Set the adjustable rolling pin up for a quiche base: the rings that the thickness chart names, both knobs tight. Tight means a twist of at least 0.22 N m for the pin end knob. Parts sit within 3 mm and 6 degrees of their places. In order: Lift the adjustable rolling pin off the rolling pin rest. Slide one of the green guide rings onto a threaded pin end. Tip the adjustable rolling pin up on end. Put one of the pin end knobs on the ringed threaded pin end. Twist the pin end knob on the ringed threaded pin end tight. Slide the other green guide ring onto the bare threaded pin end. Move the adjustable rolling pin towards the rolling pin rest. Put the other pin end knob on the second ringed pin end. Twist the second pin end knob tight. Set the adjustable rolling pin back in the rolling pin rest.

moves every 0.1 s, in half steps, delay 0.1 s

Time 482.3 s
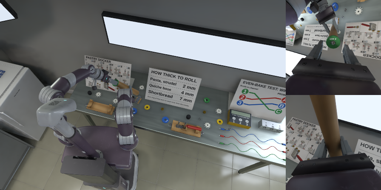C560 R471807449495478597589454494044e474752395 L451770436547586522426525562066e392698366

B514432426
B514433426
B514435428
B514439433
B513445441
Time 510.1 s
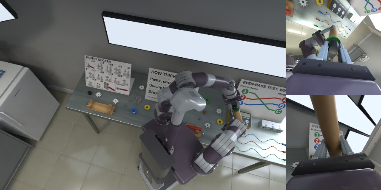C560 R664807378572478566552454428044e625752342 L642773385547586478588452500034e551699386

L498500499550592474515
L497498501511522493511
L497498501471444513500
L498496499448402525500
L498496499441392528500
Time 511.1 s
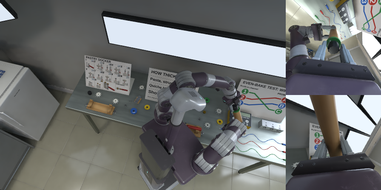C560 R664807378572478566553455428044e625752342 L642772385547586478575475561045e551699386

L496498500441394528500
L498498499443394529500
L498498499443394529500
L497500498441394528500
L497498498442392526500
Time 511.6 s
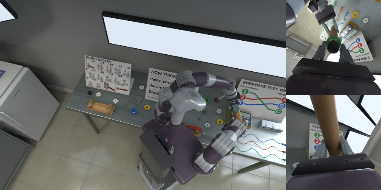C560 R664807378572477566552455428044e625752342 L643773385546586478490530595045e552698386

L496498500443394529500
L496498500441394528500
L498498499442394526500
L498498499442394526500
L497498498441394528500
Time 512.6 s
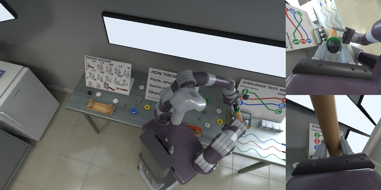C560 R664807378572477566552455428044e625752342 L642773385546586478437514424045e552697386

L497496498444392527500
L497498498447400526500
L497498498465436516500
hold
R497496501
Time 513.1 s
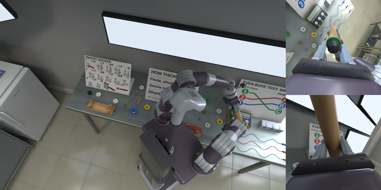C560 R664807378572477566552455428044e625752342 L642773384547586478518466408045e552697386

hold
hold
L497498501523542488460
L497498501547584477460
L497498498559606472460
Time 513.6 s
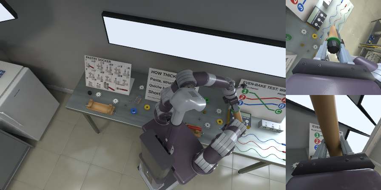C560 R664807378572477566552455428044e625752342 L642773385547585478499475403035e552697386

L497498498559606472500
L497498501559606472500
L497498501557606471500
L497498501557606471500
R498496499499500502500 L498498499558608469500
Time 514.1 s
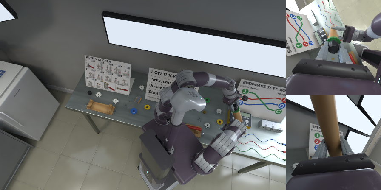C560 R664807378571477566552454428044e625753342 L642773385546586478420529448034e552698386

L498498499558608469500
L498498499558606469500
L499498497558606469500
L499500497558606469500
L499498497557606471500
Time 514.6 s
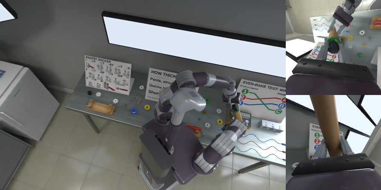C560 R664807378571477566552454428044e625752342 L642773385546586478425551543034e552698386

L499498497555606470500
L498498499555608470500
L497498498555608470500
L497498498557606471500
L498498496557606471500
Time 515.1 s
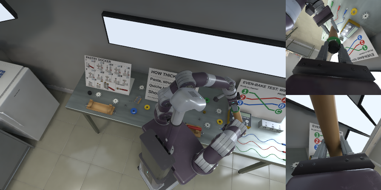C560 R664807378571478566552454428044e625752342 L642773385546586479520513597034e551699386

L498500499557608471500
L498500499557608471500
L498500499557606471500
L497500498557606471500
L497500498557606471500
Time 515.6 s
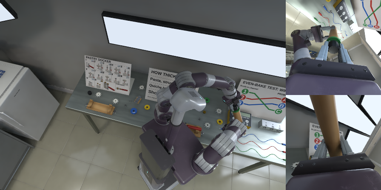C560 R664807378572478566552454428044e625752342 L643773385547586478584465542034e551700386

L498498499557606471500
L498498499559608472500
L498498499550594474514
L497500498512524491511
L498498499472448511500
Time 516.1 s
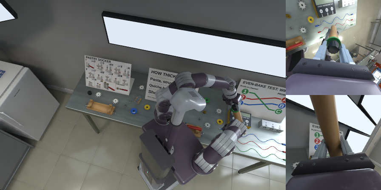C560 R664807378572478566553454428044e625752342 L643773384546586478562451439048e551701386

L497496498451406524500
L496498500444398527500
L497500501444398527500
L497498501445400525500
L498498499447400526500
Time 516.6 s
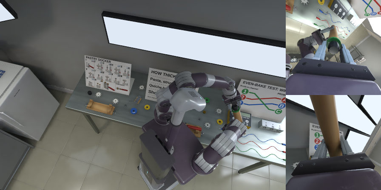C560 R664807378572478566553455428044e625752342 L643773385547586478587460528045e551700386

R497498498501500498500 L498496499447400526500
L497498498444400527500
L497498498445400525500
L498500499445400525500
L497498501445400525500
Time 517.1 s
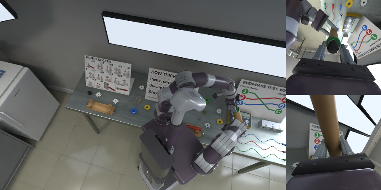C560 R664807378571478566552454428044e625752342 L643773385547586478530508595045e551699386

L496500500444398527500
L497498498444400527500
L498498499444400527500
L497498501445400525500
L496498500447400526500
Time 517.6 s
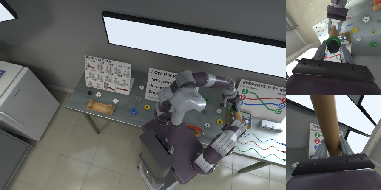C560 R664807378571478566552454428044e625752342 L643773385547586478442549565045e552699386

R497496501 L497498498446400528500
L497498498444400527500
L497500498445398525500
R498496499 L498498499445398525500
L498498499445400525500
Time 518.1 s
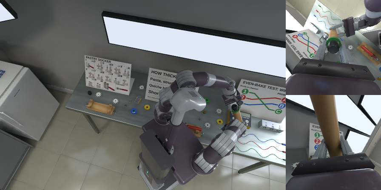C560 R664807378571478566552454428044e625752342 L642773385546586478413539468045e552698386

L498498499447400526500
L497498498451406524500
L497498498467440515500
L497498498487476506500
hold
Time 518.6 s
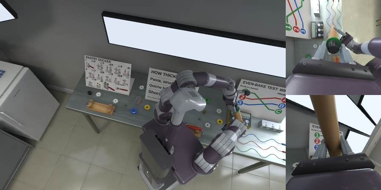C560 R664807378571478566552454428044e625752342 L642773384547586478456501410045e552698386

hold
L497498501522540487460
L496498500544580477460
L497498498553600474460
L497498498555600475500
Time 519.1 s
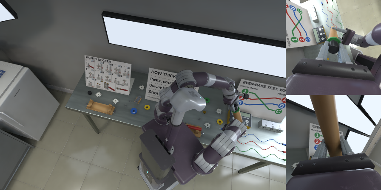C560 R664807378571477566552454428044e625752342 L642773385547585478435517426033e552698386

L497498498555600475500
L498498499553600474500
L498498499553600474500
L498498499553598474500
L497498498554598472500
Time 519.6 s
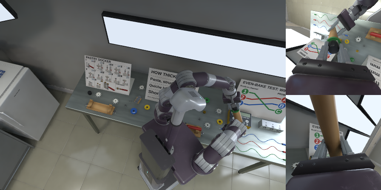C560 R664807378571477566552454428044e625752342 L643773384546586478419551529033e552698386

L498498499554600472500
L498498499554600472500
L498496499554600472500
R497496501501500503500 L498496499554600472500
L498498499550596474500
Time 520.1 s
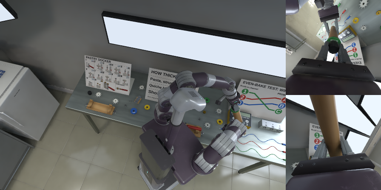C560 R664807378571477566552454428044e625753342 L643773384546586479491529595033e552699386

R498498499 L498498499541578478500
L498498499530560481500
L498498499525550485500
L498498499524546487500
L497498498524546487500
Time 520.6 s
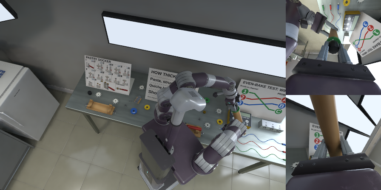C560 R664807378572478566552454428044e625752342 L643773385546586479551494586033e552700386

L497498498524546487500
L497498498524548487500
L497498498524548487500
L497498498524548487500
L497498498524548487500
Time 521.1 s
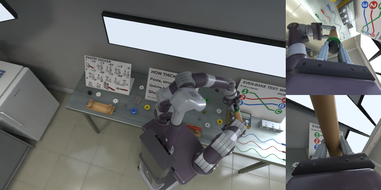C560 R664807378572478566552454428044e625752342 L643773384546586479579471554033e551700386

L497498498524548487500
R497496501502498504500 L497498498523546488500
R498496499502500501500 L498498499493488503500
hold
R499496497 L498498499
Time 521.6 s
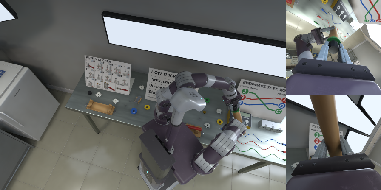C560 R664807378572478566552454428044e625752342 L643773384546586479585463536033e551700386

hold
hold
L496498500505510496500
L497498498511522493500
L496498500512520496500
hold
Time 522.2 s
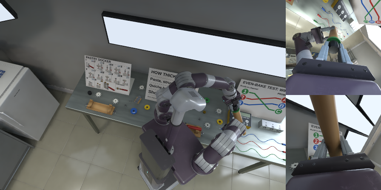C560 R664807378573477564550454427044e624753343 L643773384547586479586461531033e551700386

hold
L497498501503504499524
hold
hold
hold
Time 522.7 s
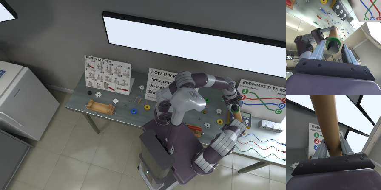C560 R664807378572477565551455427044e625753342 L643773385547586479587459527057e551700386

L496496500
L486480503
L477462514500494500500
L473456549498470503500
R496496500498500496500 L475466588496444507504
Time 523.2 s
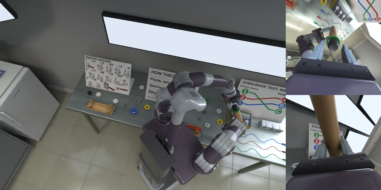C560 R664807378572477565552455427044e625752342 L640768387547586480587459529057e548699386

R497496501483504485500e493500491 L485490607495422509500
R500496500468510472500e483498483 L494516611493410512504
R501496498451516454500e477500477 L497534606491404515500
R499498497437520441500e484500484 L498544601487404518500
R498496499429522436500 L495550597480404518500
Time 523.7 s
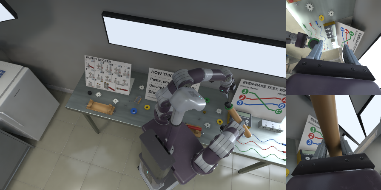C560 R664807378572477566529424442044e622753339 L637770414542591507548472583065e548699388

R498496499429522436500 L492558595474404520500
R497496501430522434500 L490568594472404520500
R497496501430522434500 L491572593473408519500
R498496499431522436500 L491572581479428515500
R497496498431522436500 L491566565486450515500
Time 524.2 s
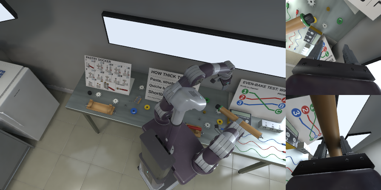C560 R664807378571477566466406504044e621753338 L636787438517598509472496596065e566706400

R497496498431522436500 L493550538494472510500
R497496498430522437500 L496532519497488505500
R498496496429522436500 L497514505
R498496496430522434500
R497496498430522434500 L497500498
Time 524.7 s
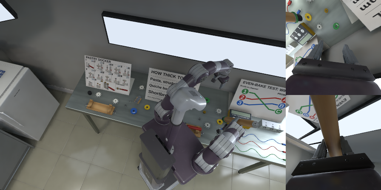C560 R664807378571478567431463562044e621752338 L635796446509599505456499590065e574714409

R498496499431522436500
R497496501440520445500
R498498499451516454500 L498498499
R498498499466510468500
R498496499479506480500
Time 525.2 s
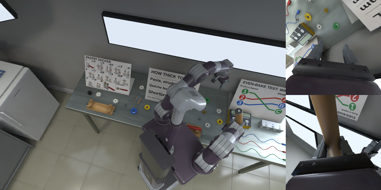C560 R664807378571478567443537573044e621752338 L635796446509599506456499590065e574714409

R498496499489504491500
hold
R498496499499500497500
hold
hold
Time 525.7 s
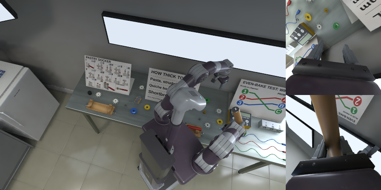C560 R664807378571478567447546572044e621752338 L635796446509599506456499590065e574714409

L497520498
L496546500499500502500
L495574501498500503500
L493592503498500503500
L493602503498498503500
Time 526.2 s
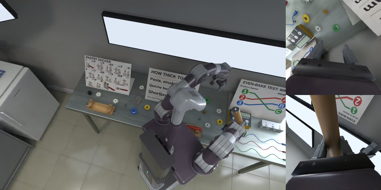C560 R664807378571478567447546572044e621752338 L635808446508600504456499590065e577717411

R498496499499500497500 L495604504498498503500
L495602504499498502500
L497598505499498502500
L499596506499498502500
L500598507499498502500
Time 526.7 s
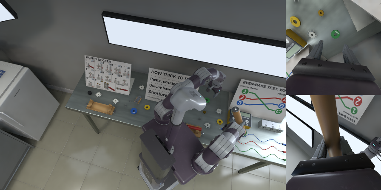C560 R664807378571478567448547571044e621752338 L634835447504600502455500589065e585731417

L500602507498498503500
L502600508498498503500
L501588510498498503500
L500570507
L500548504500500500500
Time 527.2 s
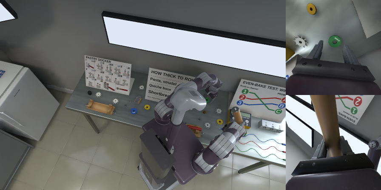C560 R664807378571478567448547571044e621752338 L635860450500600499454500589065e593751422

R497496498 L499528502500500500500
hold
L498502499
hold
hold
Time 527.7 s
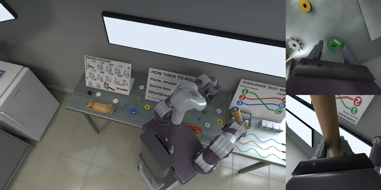C560 R664807378571478567448547571044e621752338 L635865450499600499454500589065e594758424

hold
L499504502
L500512504
L499518506
L498518503
L499512502
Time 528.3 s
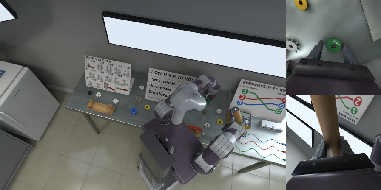C560 R664807378571478567448547571044e621752338 L635868451499600499454500589065e594761424

L497506501
hold
L498500499500500500460
L498500499500500500460
L498500499500500500460
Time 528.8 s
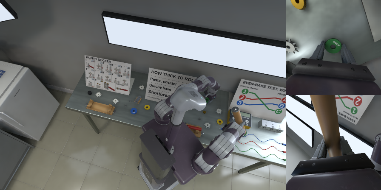C560 R664807378571478567448547571044e621752338 L635870451499600500453500589051e594762425

L498500499500500500490
L498498499500500500490
L498478499500500500490
L498450496
L499410490
R497496498500500500500 L500382481498502499500
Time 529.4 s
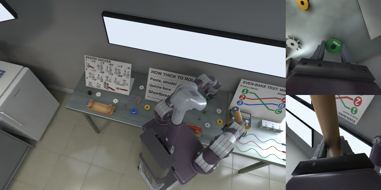C560 R664807378571478567448547571044e621752338 L635863451499600500453500588051e594758424

L500370472498504499500
L500374465499504497500
L503376460500504493500
L504378454498506485500
L507378446497508477500
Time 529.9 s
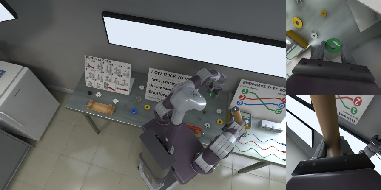C560 R664807378571478567447546571044e621752338 L636831443505600501456502590051e587733416

L507380441498508473500
L505378438497510470500
L505380433496510467500
L506382431495512469500
L507386427494514471500
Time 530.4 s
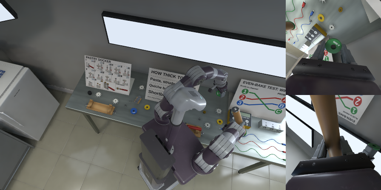C560 R664807378571478567447546571044e621752338 L638801428531595498465513593051e570711403

L508390421492516474500
L507394418492516479500
L506396413493518484500
L503402409495520490500
L501416409496522495500
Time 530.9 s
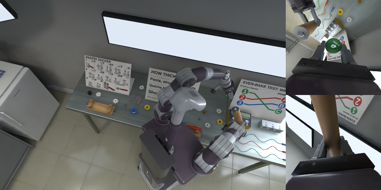C560 R664807378571478567448546571044e621752338 L641774407547587489482522596051e553700392

L500432414497520498500
L500450426496518500500
L501468440497516501500
L500486461
L503496476498506499500
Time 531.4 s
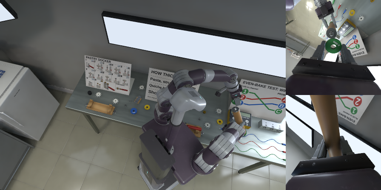C560 R664807378571478567447546571044e621752338 L641761390546587480496524597051e548697387

hold
L498498496500502500500
hold
hold
hold
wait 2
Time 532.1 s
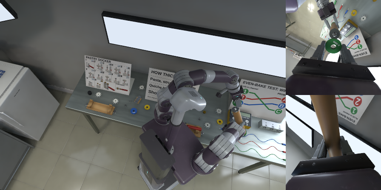C560 R664807378571478567447546571044e621752338 L642760387546586479499525597051e549697386

L495510497
L491524492499500502500
L489534491
L491538492
L495534492
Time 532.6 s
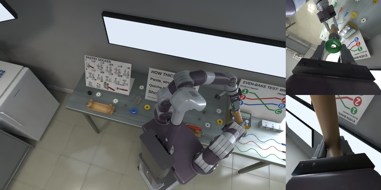C560 R664807378571478567447546571044e621752338 L641765386545587478498525597051e549698386

L500530493
L507524492500502500500
L509520493
L506516494500500500500
L505510496
